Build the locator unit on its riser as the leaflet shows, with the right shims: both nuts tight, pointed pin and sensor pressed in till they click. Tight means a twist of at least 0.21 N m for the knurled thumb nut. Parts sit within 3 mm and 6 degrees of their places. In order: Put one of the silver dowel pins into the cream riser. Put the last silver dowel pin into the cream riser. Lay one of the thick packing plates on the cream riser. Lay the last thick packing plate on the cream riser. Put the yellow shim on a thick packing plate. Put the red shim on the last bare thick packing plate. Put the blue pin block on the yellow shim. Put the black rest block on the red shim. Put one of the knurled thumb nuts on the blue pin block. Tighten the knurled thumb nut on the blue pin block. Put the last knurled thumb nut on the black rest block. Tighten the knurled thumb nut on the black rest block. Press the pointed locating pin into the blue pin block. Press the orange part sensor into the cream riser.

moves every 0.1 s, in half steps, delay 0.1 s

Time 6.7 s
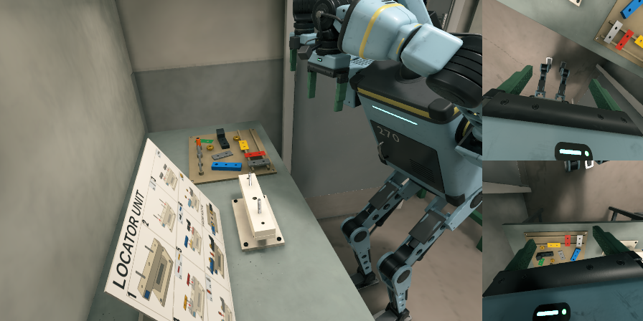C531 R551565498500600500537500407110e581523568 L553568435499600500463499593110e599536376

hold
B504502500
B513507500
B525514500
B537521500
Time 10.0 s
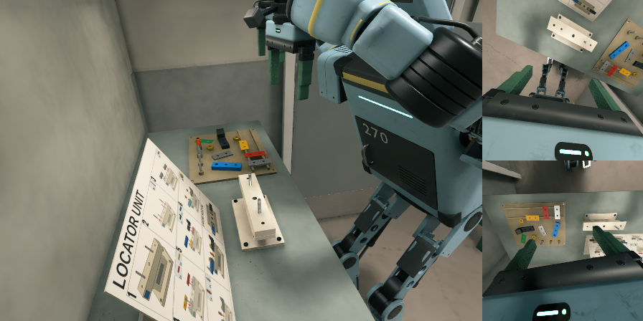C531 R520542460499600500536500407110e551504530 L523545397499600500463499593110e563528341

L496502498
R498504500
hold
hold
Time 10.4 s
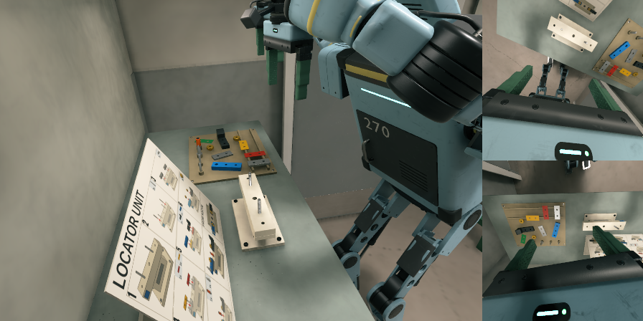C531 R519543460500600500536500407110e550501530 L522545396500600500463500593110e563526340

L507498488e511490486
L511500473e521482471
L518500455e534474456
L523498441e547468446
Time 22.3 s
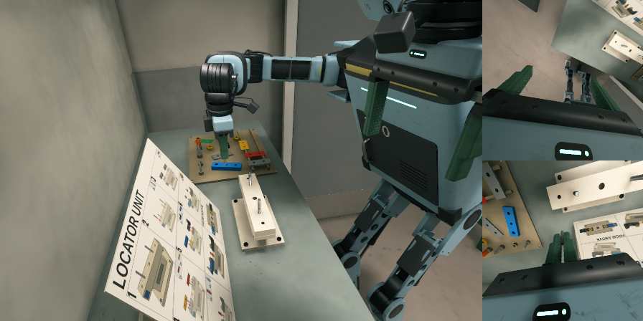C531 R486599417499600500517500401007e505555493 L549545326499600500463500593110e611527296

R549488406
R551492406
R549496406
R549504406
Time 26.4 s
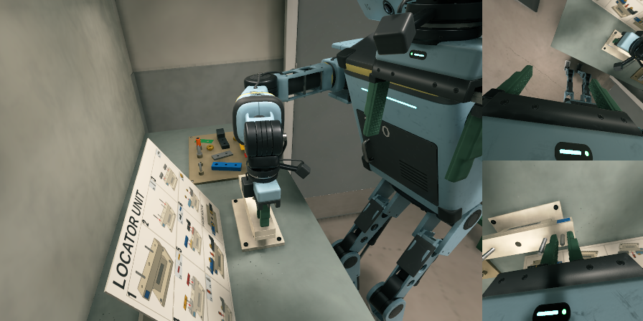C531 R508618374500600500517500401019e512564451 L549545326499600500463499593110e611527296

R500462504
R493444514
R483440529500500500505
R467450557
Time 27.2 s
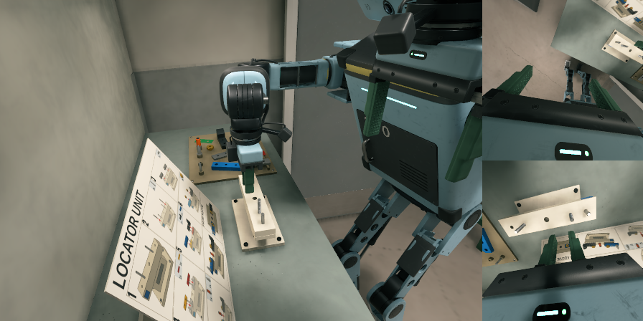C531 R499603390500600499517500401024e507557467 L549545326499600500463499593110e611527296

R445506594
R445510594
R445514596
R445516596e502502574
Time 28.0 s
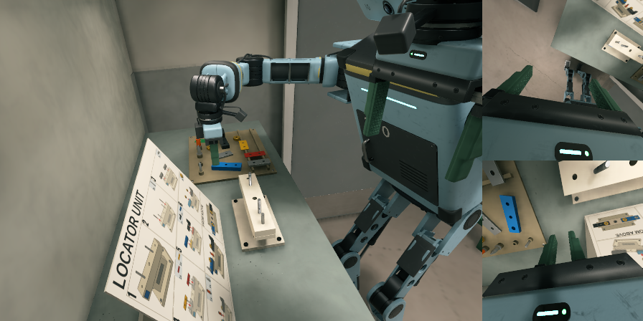C531 R475608430500600500517500401024e506560501 L549545326499600500463499593110e611527296

R448530590
R452532584
R459534572
R465538558
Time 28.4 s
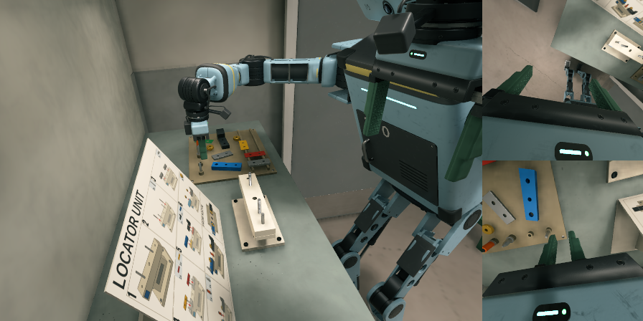C531 R464615449500600500517500401024e508563512 L549545326499600500463499593110e611527296

R474536541
R487530521
R498520506
R500512498
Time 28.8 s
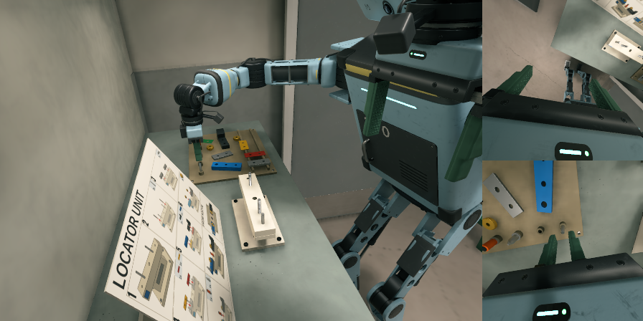C531 R458622459500600500517500401024e510566516 L549545326499600500463499593110e611527296

hold
hold
hold
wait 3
R502510500
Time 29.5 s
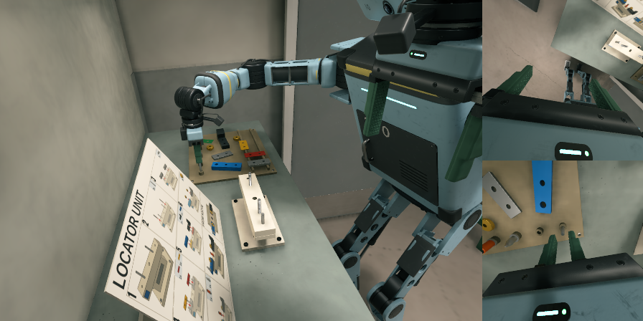C531 R458624459500600500517500401024e510566515 L549545326499600500463499593110e611527296

R502520500
R502528500
R500530500
R500528500
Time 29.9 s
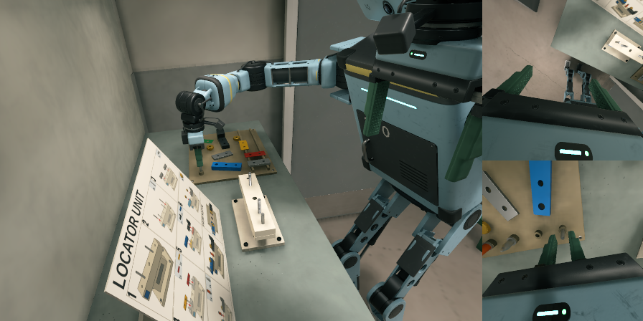C531 R458628459500600500517500401024e510568515 L549545326499600500463499593110e611527296

R500522500
hold
R500504500
hold
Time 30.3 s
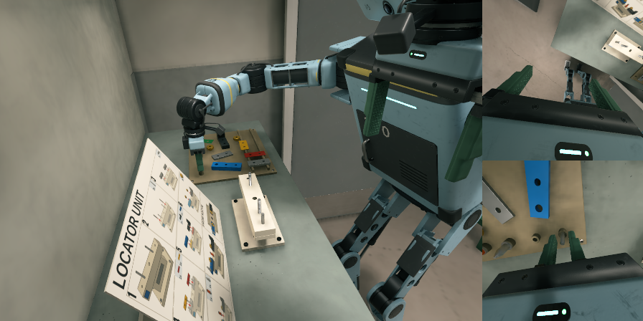C531 R458632459500600500517500401024e510570515 L549545326499600500463499593110e611527296

R500500500500500500476
hold
hold
hold
hold
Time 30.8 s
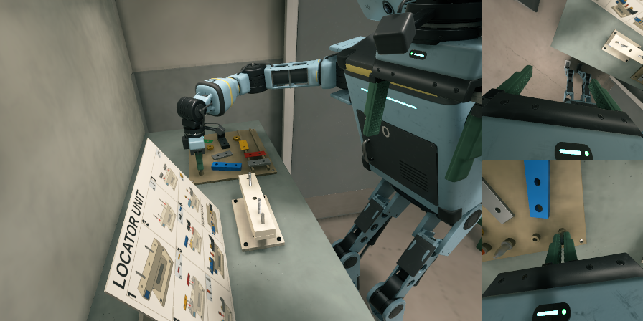C531 R458632459500600500517500401007e510570515 L549545326499600500463499593110e611527296

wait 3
R500482500
R504460498
R517444485e498470502
R535440470
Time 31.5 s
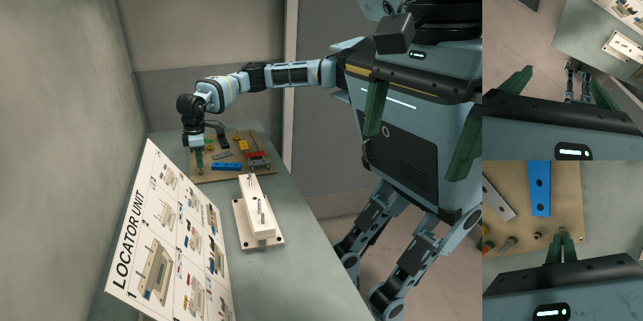C531 R459628459500600500517500401007e510568516 L549545326499600500463499593110e611527296

R554442451
R569450439
R575458432
R578464428
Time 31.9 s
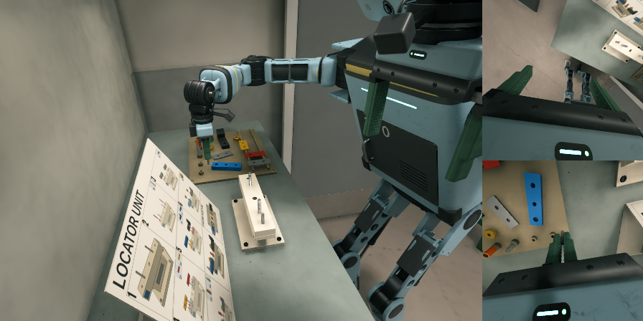C531 R469616449499600500517500401007e510563515 L549545326499600500463499593110e611527296

R582470428500502500500
R582476428
R577482432
R571490435e488490451
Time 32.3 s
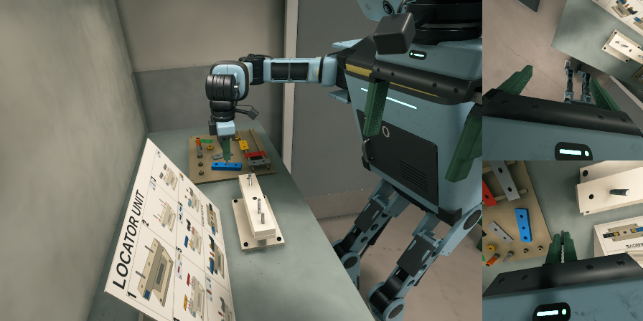C531 R487609434499600500516500401007e507561508 L549545326499600500463499593110e611527296

R559502447e492494460
R542514462
R523520479
R508522492
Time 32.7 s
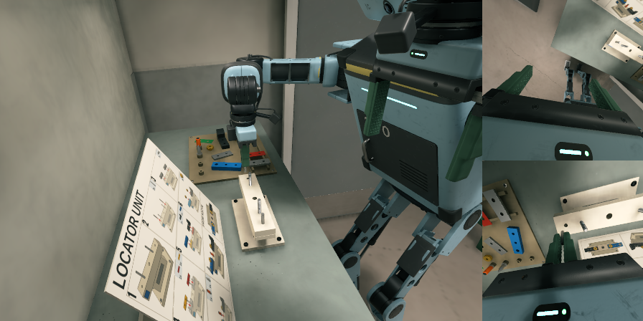C531 R500609422499600500516500401007e505560499 L549545326499600500463499593110e611526296

hold
R500504500
hold
hold
hold
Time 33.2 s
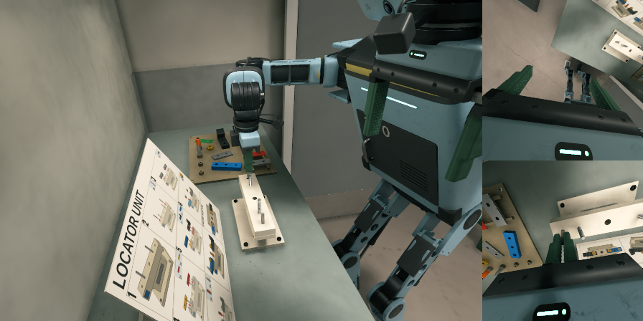C531 R501612421500600500516500401007e505562498 L549545326499600500463499593110e611527296

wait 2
R498502500
R496504500
R498506500
R500508500
R500510500
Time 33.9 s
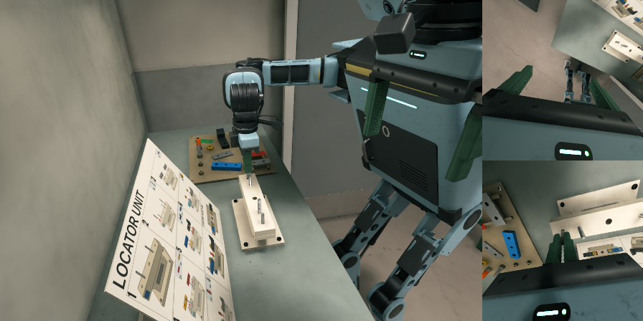C531 R500613421500600500516500401007e505562498 L549545326499600500463499593110e611527296

R500510500
hold
hold
hold
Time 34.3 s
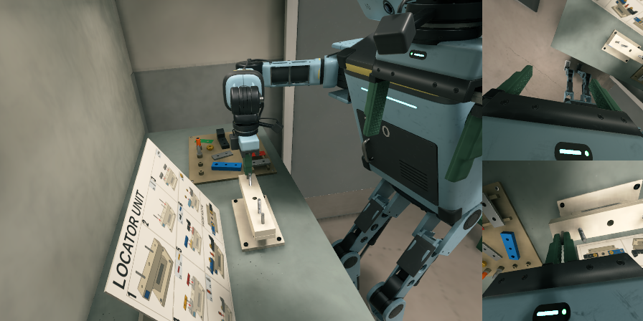C531 R500614421500600500516500401007e505563498 L549545326499600500463499593110e611527296

R500508500
R500516500
R500518500
R498514500
hold
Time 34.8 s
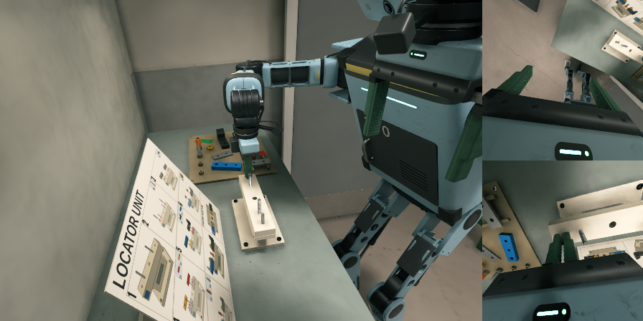C531 R500617421500600500516500401007e505564498 L549545326499600500463499593110e611527296

R500504500
hold
hold
R500506500500500500512
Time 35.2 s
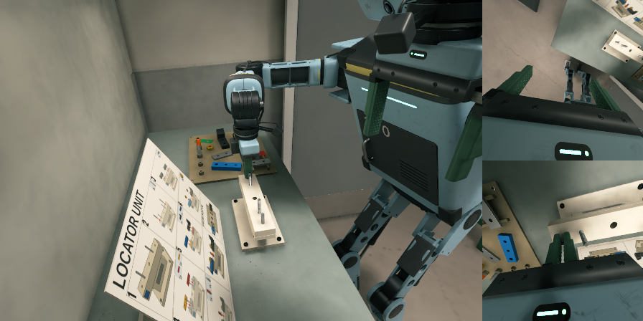C531 R500617421500600500516500401007e505564498 L549545326499600500463499593110e611527296

hold
R500502500
hold
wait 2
R500482500
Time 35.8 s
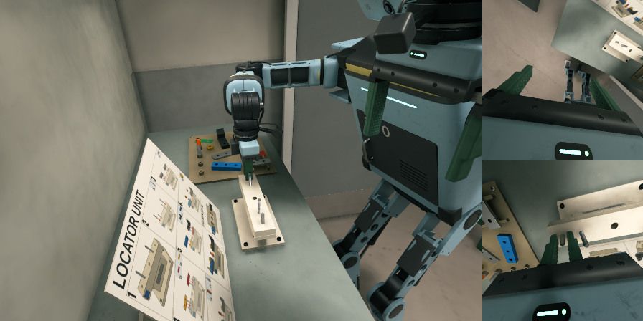C531 R500618421500600500516500401019e505565498 L549545326499600500463499593110e611527296

R500462502
R500444504
R503436512500500500529
R510444541
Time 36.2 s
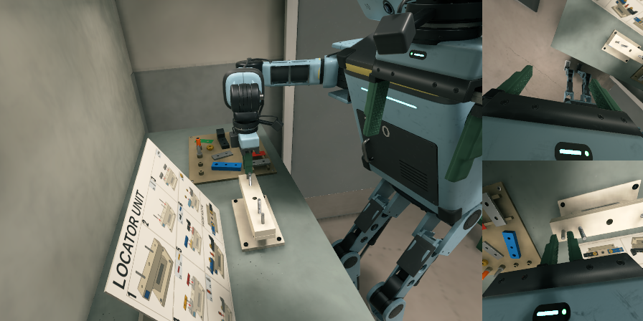C531 R500611422500600500516500401019e505562498 L549545326499600500463499593110e611527296

R517460571
R520490591
R522516593e530504592
R522538591
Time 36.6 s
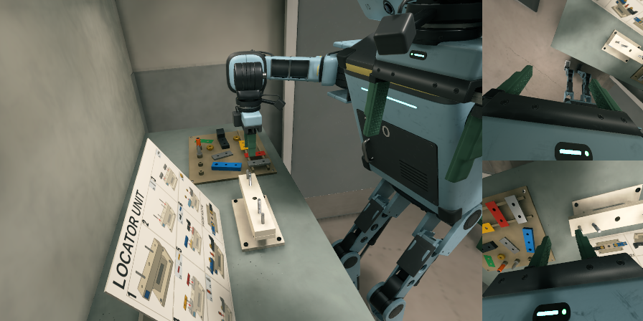C531 R503603435499600499516500401048e508558511 L549545326499600500463499593110e611527296

R520548589
R520556583500498498500
R518562579
R515564569
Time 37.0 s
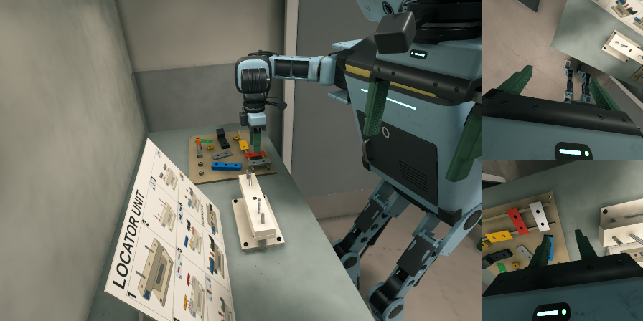C531 R507612454499600499517500401048e517562530 L549545326499600500463499593110e611527296

R511562555
R508556536
R505548520
R502536510
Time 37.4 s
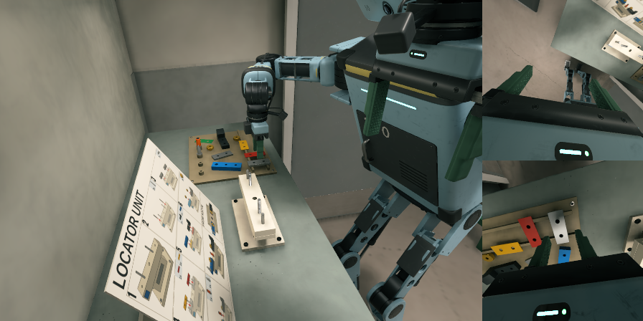C531 R510625466500600500517500401048e526567541 L549545326499600500463499593110e611527296

R500522504
R500510500
R500504498
hold
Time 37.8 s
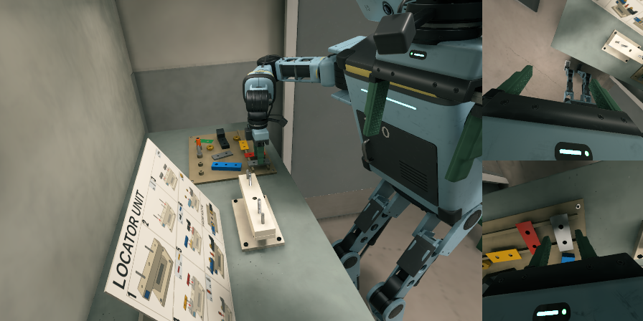C531 R510631467500600500517500401048e527569542 L549545326499600500463499593110e611527296

hold
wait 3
R500508500
R500516502500502500500
R500518502
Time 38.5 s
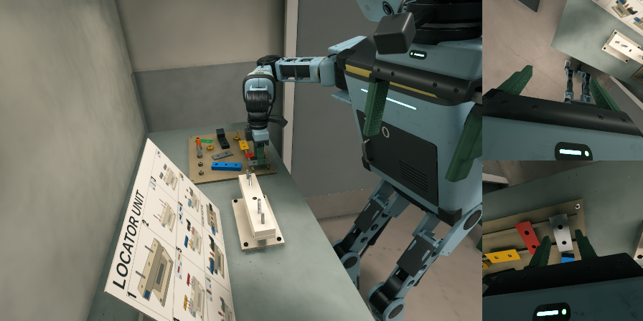C531 R510631467500600500517500401048e526569542 L549545326499600500463499593110e611527296

R500516500
R500510500
Re500494500
hold
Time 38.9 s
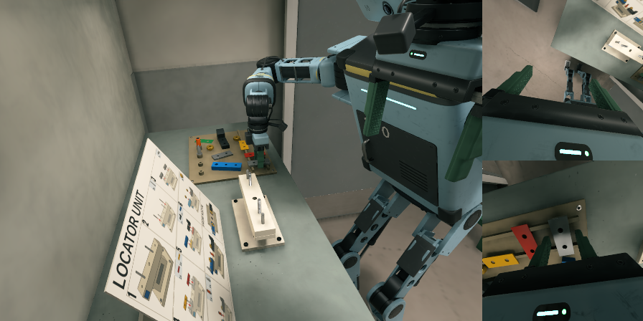C531 R510635467500600500516500401048e526570542 L549545326499600500463499593110e611527296

R498498500500500500460
R500502500500500500460
R500500498500500500460
R500500500500500500468
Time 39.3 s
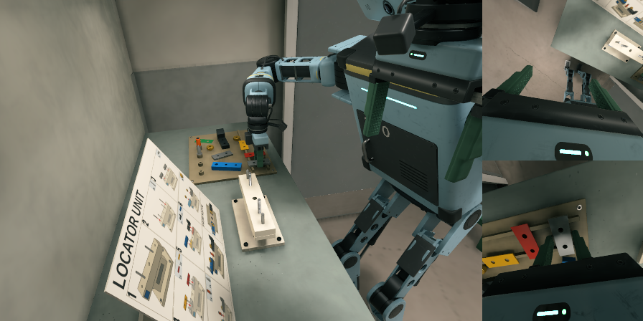C531 R510635467500600500516500401032e526569542 L549545326499600500463499593110e611527296

hold
hold
hold
R500482498500502500500
R500460494500504500500
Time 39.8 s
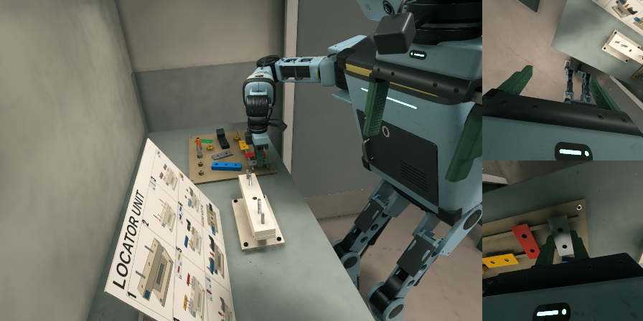C531 R510635467500600500516500401032e526569542 L549545326499600500463499593110e611527296

R499442482500510500500
R500432464500516500500
R499434444502526500500
R497440430500534500500
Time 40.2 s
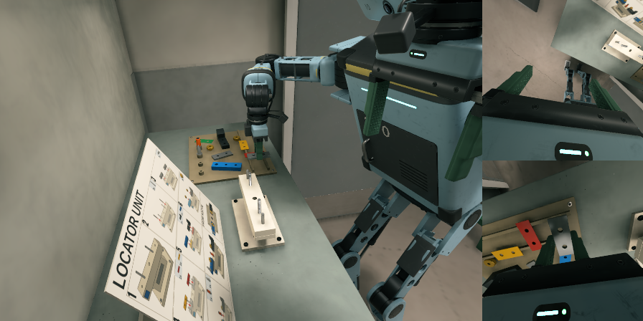C531 R510624464500600500509500400032e524566539 L549545326499600500463500593110e611527296

R496450426500538500500e451480428
R496458426500538500500e457478430
R498466424500538502500e461482428
R498470422498538502500
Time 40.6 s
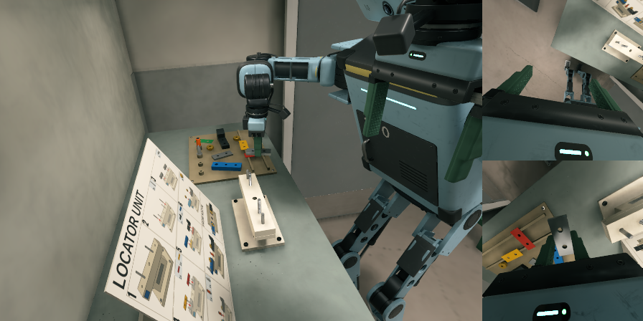C531 R510613448500600500482500402032e514563525 L549545326500600500463500593110e611527296

R498476424500538500500
R496476424500540500500
R498480426500538502500
R498482426498538502500
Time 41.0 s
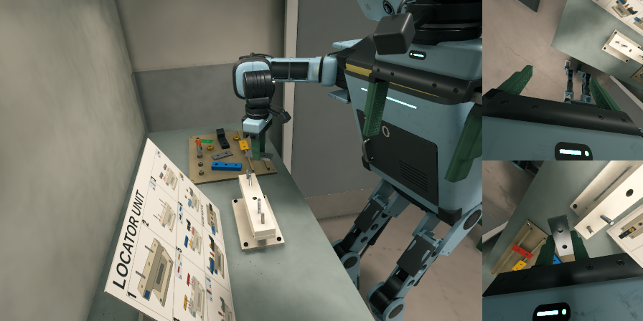C531 R509607432500600500455501411032e507560508 L549545326499600500463500593110e611527296

R498484426498538502500
R496486426500538502500
R498486424500538502500e496484426
R498488424498538500500e499484428
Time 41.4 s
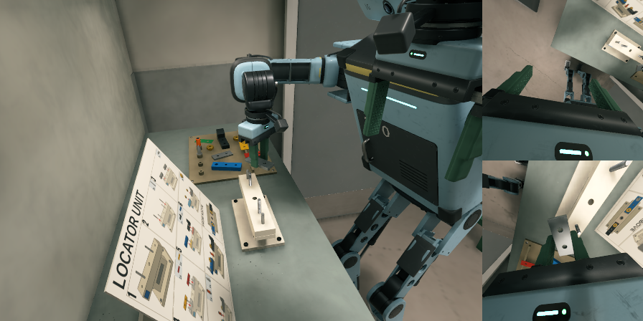C531 R508604416500600500431500427032e505558491 L549545326499600500463500593110e611527296

R498490426498538500500
R498492426498538502500
R498494426500538502500
R498498426500538502500
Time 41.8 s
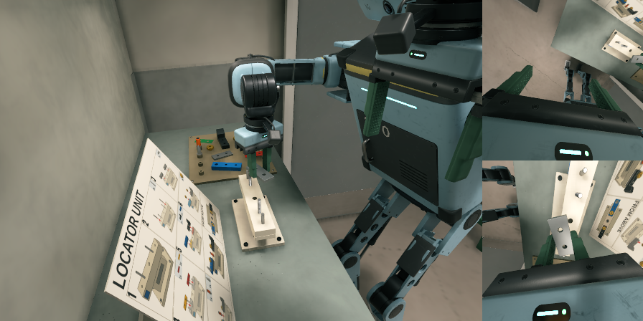C531 R508602399500600500414500450032e505555476 L549545326499600500463500593110e611527296

R497500430498536502500
R497504436498532502500
R496508448500526500500
R498514460500520500500
